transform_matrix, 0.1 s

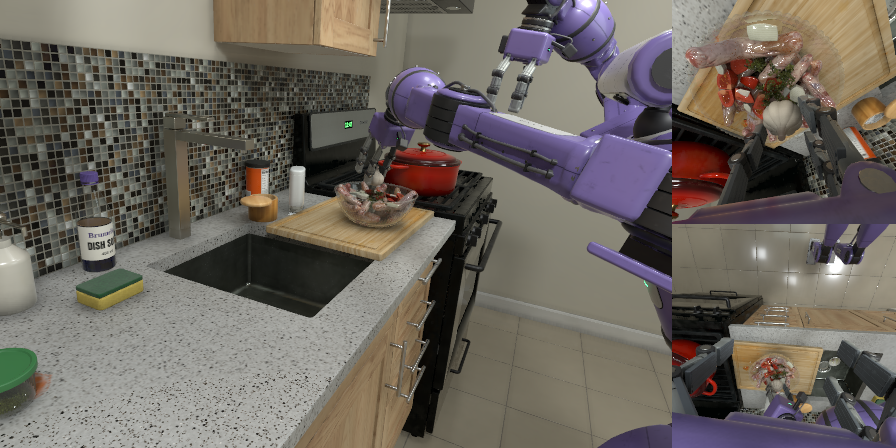R 346 -330 1276, 14 -3 -99, 17 99 0, 128. L 671 -357 1079, 36 -24 -90, 57 82 0, 52. Camera 260 780 1313, 39 -86 -31, -90 -43 6
right matrix: -0.975 0.171 0.140 0.346 0.169 0.985 -0.026 -0.330 -0.143 -0.001 -0.990 1.276; gripper: 0.128
left matrix: -0.740 0.568 0.361 0.671 0.513 0.823 -0.245 -0.357 -0.436 0.004 -0.900 1.079; gripper: 0.052

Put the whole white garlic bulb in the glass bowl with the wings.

right matrix: -0.975 0.171 0.140 0.347 0.169 0.985 -0.026 -0.330 -0.142 -0.002 -0.990 1.275
left matrix: -0.735 0.575 0.359 0.674 0.519 0.818 -0.249 -0.356 -0.437 0.003 -0.900 1.060; gripper: 0.043
